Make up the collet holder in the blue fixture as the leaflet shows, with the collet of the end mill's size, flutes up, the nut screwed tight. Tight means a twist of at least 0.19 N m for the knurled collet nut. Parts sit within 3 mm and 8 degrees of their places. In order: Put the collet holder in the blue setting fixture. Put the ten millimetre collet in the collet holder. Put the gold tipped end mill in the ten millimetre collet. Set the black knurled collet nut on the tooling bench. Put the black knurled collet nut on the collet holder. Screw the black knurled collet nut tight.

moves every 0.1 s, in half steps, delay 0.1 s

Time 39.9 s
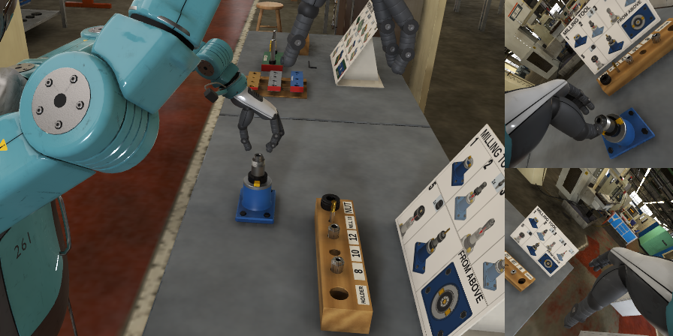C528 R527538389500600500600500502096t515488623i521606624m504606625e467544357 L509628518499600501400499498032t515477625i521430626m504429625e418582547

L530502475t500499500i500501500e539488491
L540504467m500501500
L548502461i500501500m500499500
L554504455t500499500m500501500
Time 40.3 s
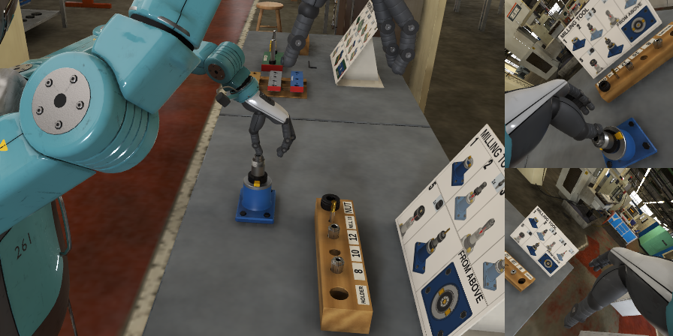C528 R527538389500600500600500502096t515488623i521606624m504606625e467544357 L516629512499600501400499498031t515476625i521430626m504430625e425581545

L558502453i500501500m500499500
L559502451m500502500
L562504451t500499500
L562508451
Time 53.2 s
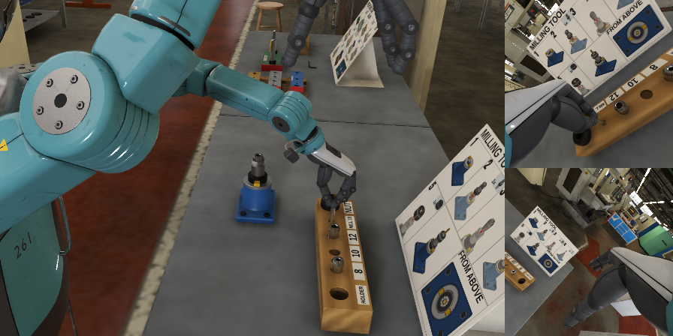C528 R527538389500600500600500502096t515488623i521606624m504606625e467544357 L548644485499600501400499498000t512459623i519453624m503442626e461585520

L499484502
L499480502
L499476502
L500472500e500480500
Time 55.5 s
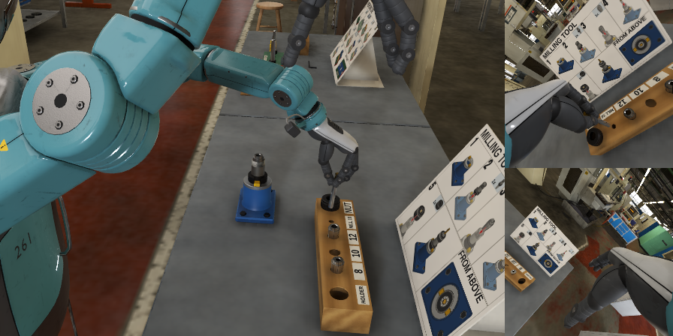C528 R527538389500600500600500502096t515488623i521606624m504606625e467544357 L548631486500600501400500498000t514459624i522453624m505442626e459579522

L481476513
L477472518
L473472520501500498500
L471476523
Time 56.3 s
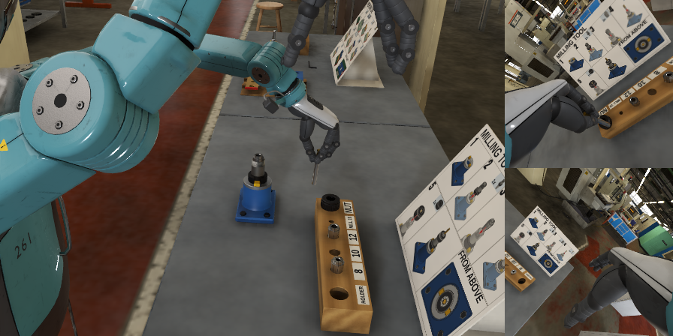C528 R527538389500600500600500502096t515488623i521606624m504606625e467544357 L537621495502600503400502498000t514459624i522453624m505442626e448576532

L461480531501500498500
L459484530503500500500
L459486530503500500500e456494527
L458488531504500498500
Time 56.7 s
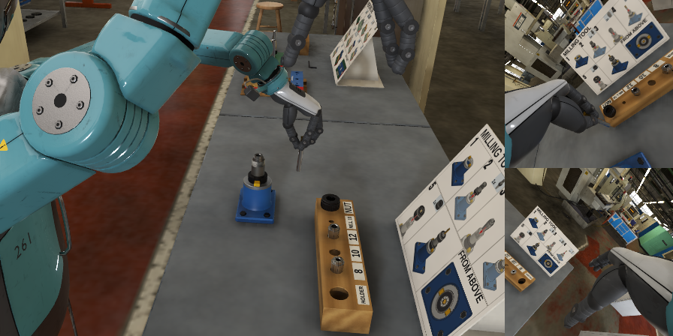C528 R527538389500600500600500502096t515488623i521606624m504606625e467544357 L529617501503600504400503498000t514459624i522453624m505442626e441576537

L458492531
L461494531503500500500
L463496528
L464496526501500498500
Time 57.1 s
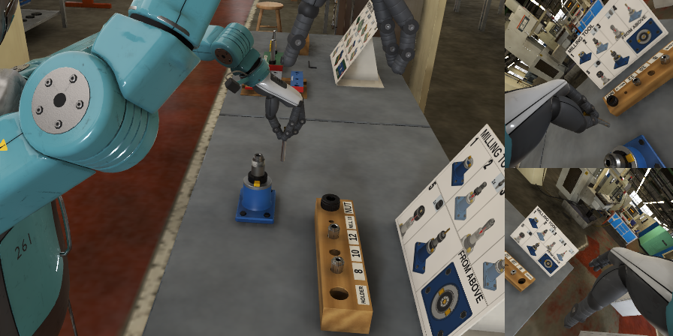C528 R527538389500600500600500502096t515488623i521606624m504606625e467544357 L520615508505600507400505498000t514459624i522453624m505442626e432576542

L465498524501500498500
L468498524
L472498522503500500500
L476498520
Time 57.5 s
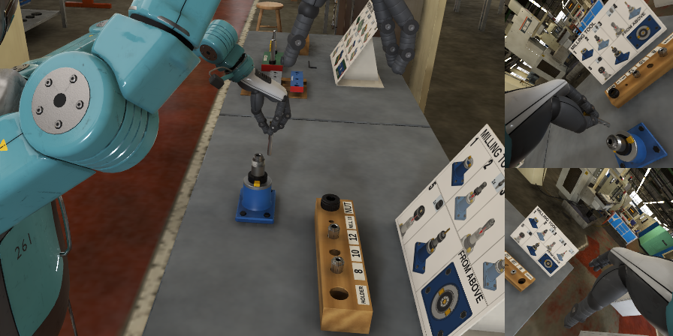C528 R527538389500600500600500502096t515488623i521606624m504606625e467544357 L513615513506600508400506498000t514459624i522453624m505442626e423578545

L478500516
L482500514
L489498509
L494498505501500498500
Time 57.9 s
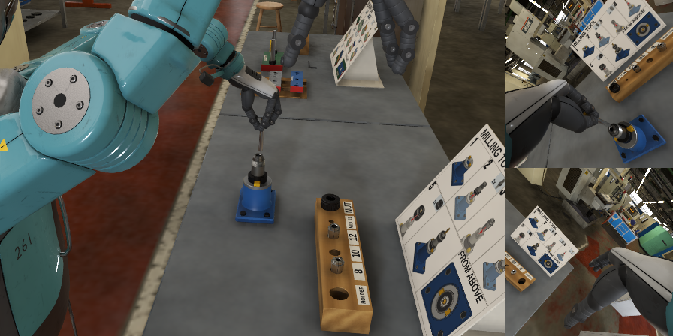C528 R527538389500600500600500502096t515488623i521606624m504606625e467544357 L508615517506599509400506498000t514459624i522453624m505442626e417580547

hold
L499500502
hold
hold
hold
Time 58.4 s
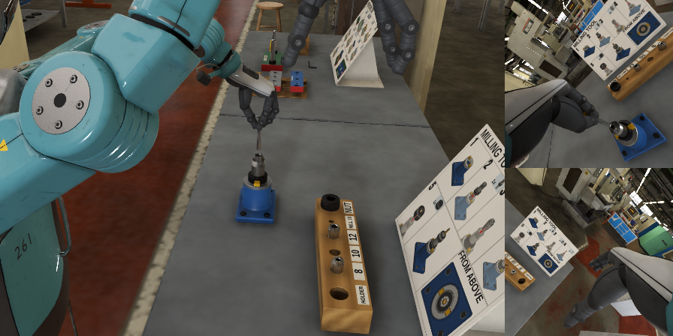C528 R527538389500600500600500502096t515488623i521606624m504606625e467544357 L508614518507599509400507498000t514459624i522453624m505442626e417580547

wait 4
L500502500
L499504502
L497506500
L498510499500500497500
L498510499
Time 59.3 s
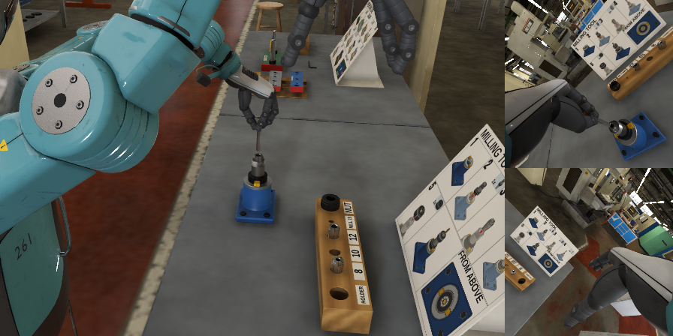C528 R527538389500600500600500502096t515488623i521606624m504606625e467544357 L508615518507599509400507498000t514459624i522453624m505442626e416580547

L498510499
L500506500498500499500
L500506500
hold
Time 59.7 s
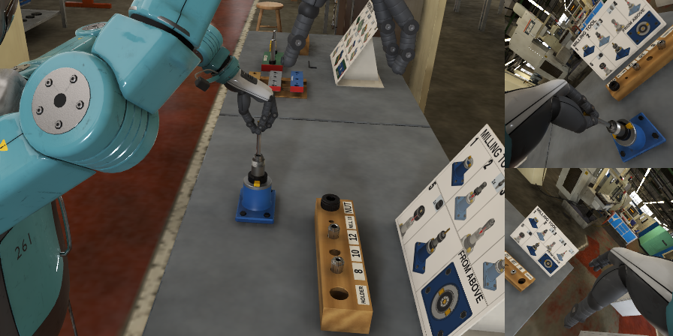C528 R527538389500600500600500502096t515488623i521606624m504606625e467544357 L507617518509599508400509498000t514459624i522453624m505442626e415581548

hold
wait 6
L500502500
L500504500
L500506500
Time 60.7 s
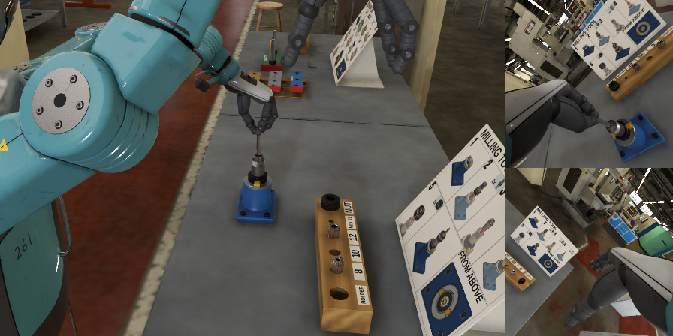C528 R527538389500600500600500502096t515488623i521606624m504606625e467544357 L507618518509599508400509498000t514459624i522453624m505442626e415581548

L500506500
L500508500
L500510500
L500510500
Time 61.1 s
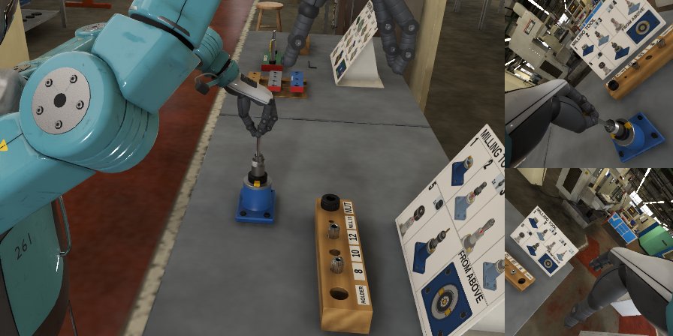C528 R527538389500600500600500502096t515488623i521606624m504606625e467544357 L507620517509599508400509498000t514459624i522453624m505442626e415581548

L500510500
L500512500
L500512500
L500512500
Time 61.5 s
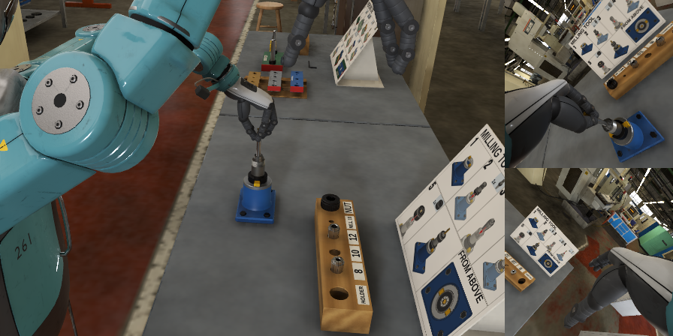C528 R527538389500600500600500502096t515488623i521606624m504606625e467544357 L508622517509599508400509498000t514459624i522453624m505442626e415582548

L501514498
L500512500
L500510500
hold
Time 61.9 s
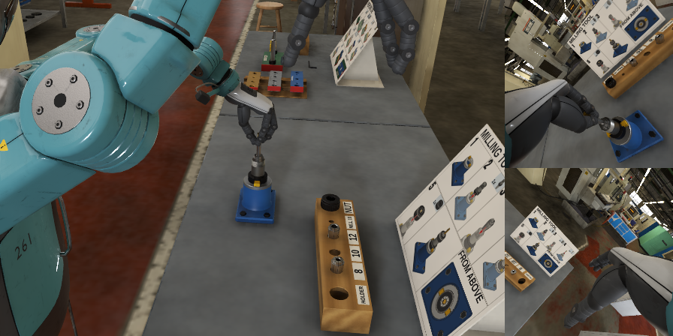C528 R527538389500600500600500502096t515488623i521606624m504606625e467544357 L508625517509599508400509498000t514459624i522453624m505442626e415582548

hold
L500500500
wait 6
L500504500
L500508500
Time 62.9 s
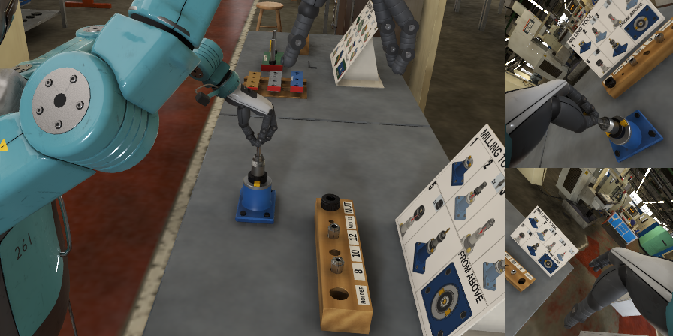C528 R527538389500600500600500502096t515488623i521606624m504606625e467544357 L508625517509599508400509498000t514459624i522453624m505442626e414582548

L499510502
L499510502
L499510502
L500510500
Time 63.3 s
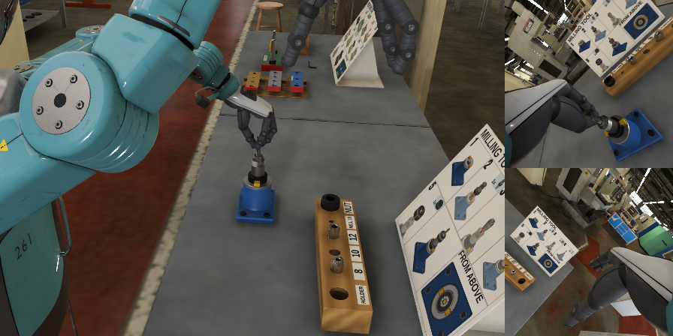C528 R527538389500600500600500502096t515488623i521606624m504606625e467544357 L507627518509599508400509498000t514459624i522453624m505442626e414583548

L500508500
L498508499
L498506499
L500504500
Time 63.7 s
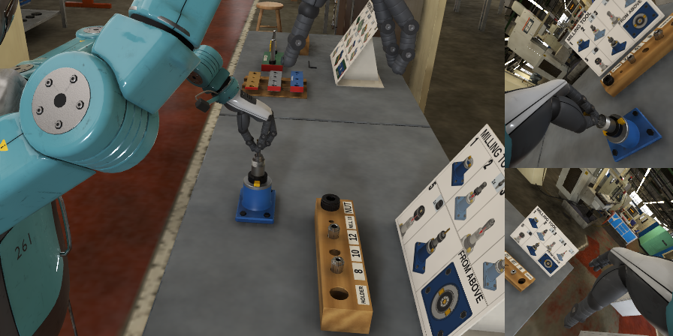C528 R527538389500600500600500502096t515488623i521606624m504606625e467544357 L507629518509599508400509498000t514459624i522453624m505442626e414583548

L500504500
hold
L500502500
hold
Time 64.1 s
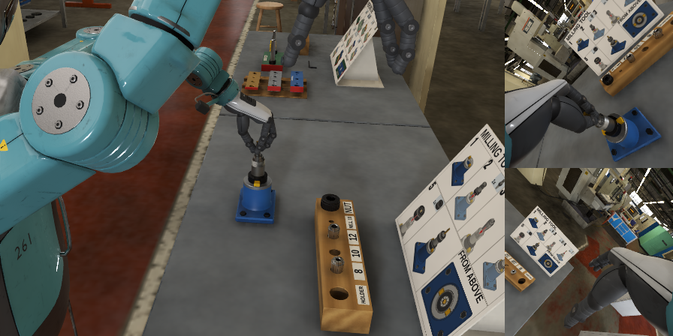C528 R527538389500600500600500502096t515488623i521606624m504606625e467544357 L507630518509599508400509498000t514459624i522453624m505442626e414583548

hold
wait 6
L500502500
L498504499
L498504499
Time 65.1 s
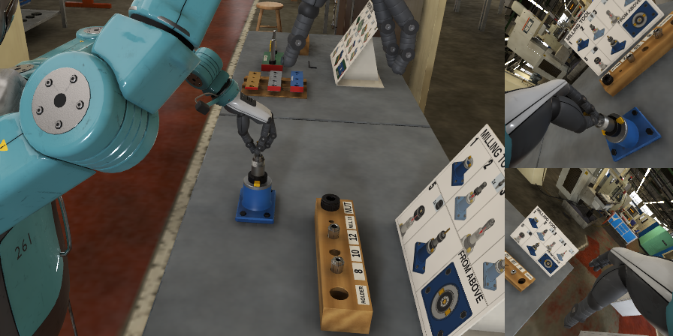C528 R527538389500600500600500502096t515488623i521606624m504606625e467544357 L507630518509599508400509498000t514459624i522453624m505442626e414583548

L500506500
Lt503485494i498507496m500509496
L502506501t503483493i498508496
Lt504481492i498510495m500510495
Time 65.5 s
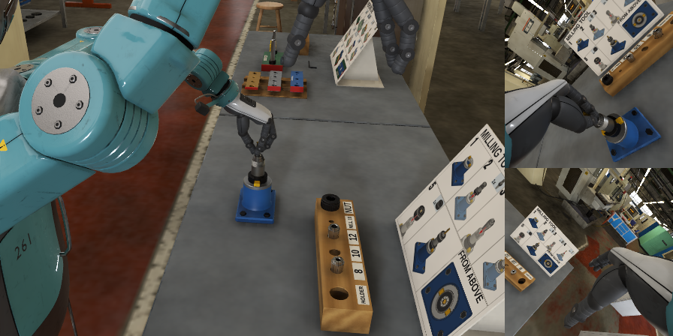C528 R527538389500600500600500502096t515488623i521606624m504606625e467544357 L507630518509599508400509498000t514459623i521453624m504442626e414583548

L500506500m501510496
hold
hold
hold
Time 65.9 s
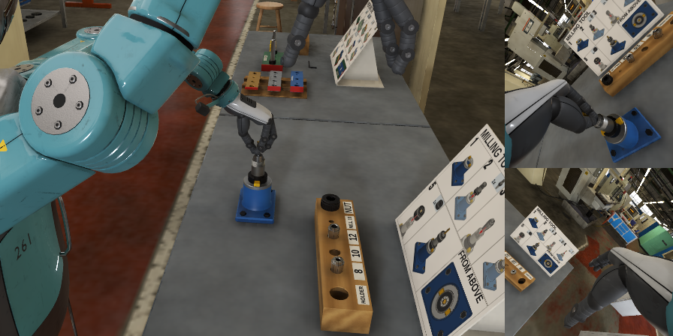C528 R527538389500600500600500502096t515488623i521606624m504606625e467544357 L508630517509599508400509498000t511459623i518453624m504441626e414583548

hold
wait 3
L500502503t505485494i501508496m500509496
L500500503t502494498i501503499m500504499
Lt500501500i500499500m500499500
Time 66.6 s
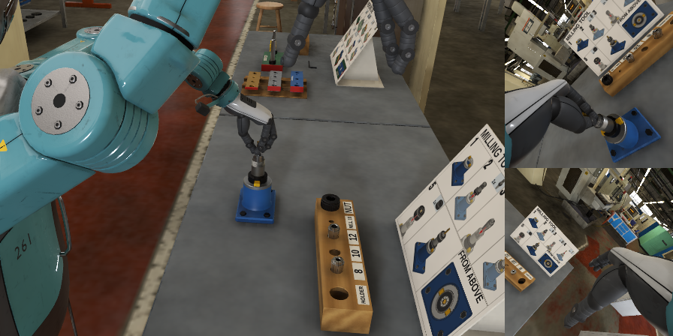C528 R527538389500600500600500502096t515488623i521606624m504606625e467544357 L508630517509599508400509498000t511459623i519453624m504441626e414583548

L499500502t500501500
Lt499502500i499497500m501498500
Lt500502500i499496501m500498500
Lt500505500i499491501m500496499
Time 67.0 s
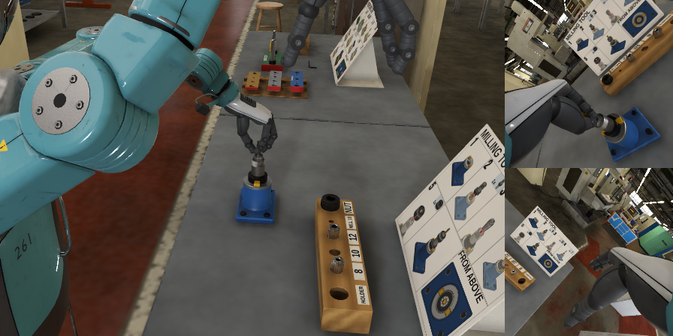C528 R527538389500600500600500502096t515488623i521606624m504606625e467544357 L507630518509599508400509498002t511462623i518452623m504438627e414583548

Lt502511501i500482502m500491499
Lt503510501i501480501m500491498
Lt503507501i502479501m500496499
Lt502503500i503492500m500501499
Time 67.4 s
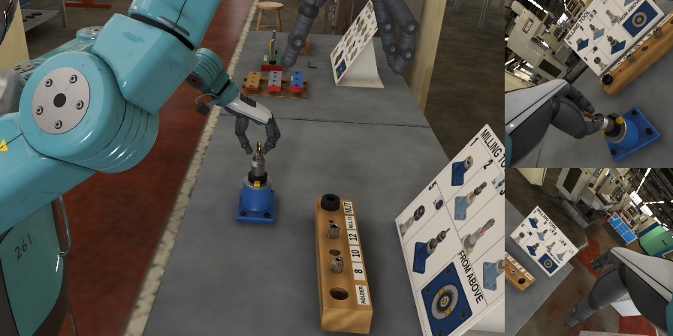C528 R527538389500600500600500502096t515488623i521606624m504606625e467544357 L507630518509599508400509498024t513471624i519435624m504430625e414583548

Li502500501m500503500
Lt501501500i501505501
hold
Li500502500m500501500
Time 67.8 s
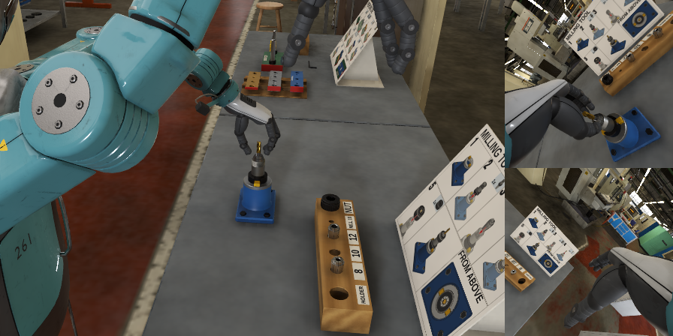C528 R527538389500600500600500502096t515488623i521606624m504606625e467544357 L507630518509599508400509498027t515473624i521431626m504432625e414583548

hold
Lt500503500i500498500m500498500
L502494501
L505488503i500498500
L503482502t500503500i500496500m500496500
L500476503i500498500m500498500
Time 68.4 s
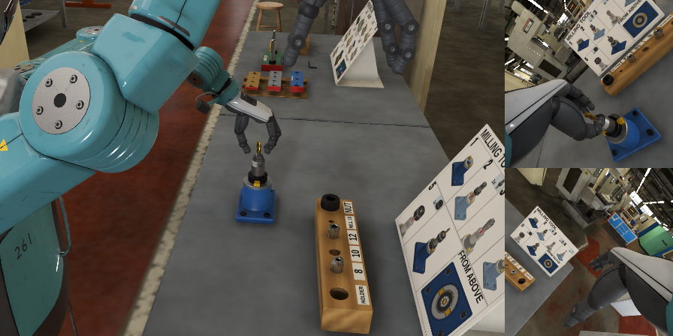C528 R527538389500600500600500502096t515488623i521606624m504606625e467544357 L508629518509599508400509498031t515476624i521431626m504430625e414583548

L499472502t500505500i500495500m500495500
L499470502t500502500i500498500m500498500
L502470501t500505500i500495500m500495500
L503476500t500502500i500498500m500498500
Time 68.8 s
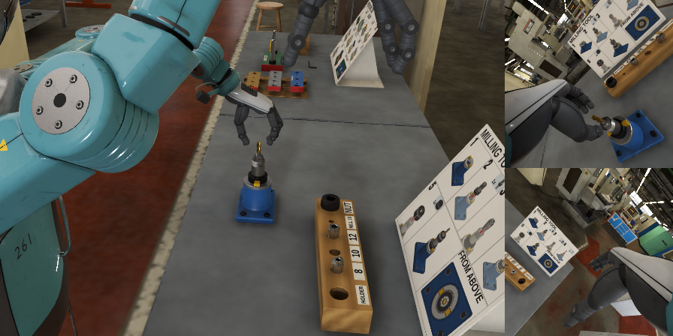C528 R527538389500600500600500502096t515488623i521606624m504606625e467544357 L508623518509599508400509498039t515480624i521426626m504426625e415582548

L505486496t501504500i500496500m500496500
L512494494i500499500m500499500
L524498490499500502500t500503500i500497500m500497500
L534500487t500502500e536484494
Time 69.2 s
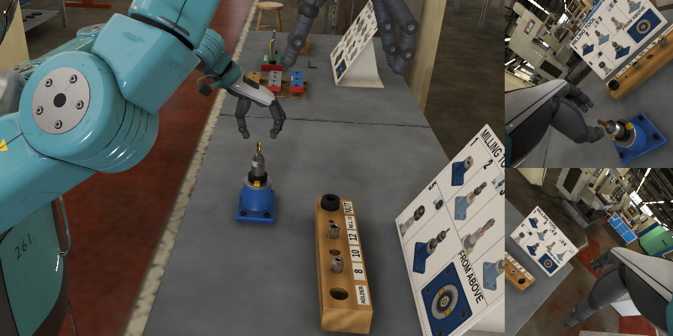C528 R527538389500600500600500502096t515488623i521606624m504606625e467544357 L510620517508599508400509498046t515484624i521423626m504422625e418581547

L543500484498500503500t500502500
L550500482t500502500i500498500m500498500
L558506477498500503500t500502500
L562508475496500502500t500502500i500498500m500498500
